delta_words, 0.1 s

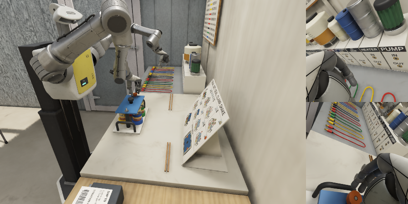R -131 441 993, 2 100 -1, 57 0 82, 37, tips 14 24 134, 25 77 136, 7 77 135, -11 44 68. L 82 365 1356, 0 100 0, -76 -1 -65, 19, tips 16 -26 123, 17 -76 123, 7 -47 80, -11 -43 71. Base. Camera 583, -1 46 89, 100 2 0

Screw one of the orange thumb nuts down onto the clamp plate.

R right 1 near 2 tipaway 1 ccw 29 tipleft 1 close 2t500502501i500500500m500499500r500500502 L right 0 open 1t500500500i500500500m500500500r500500499 B500500500
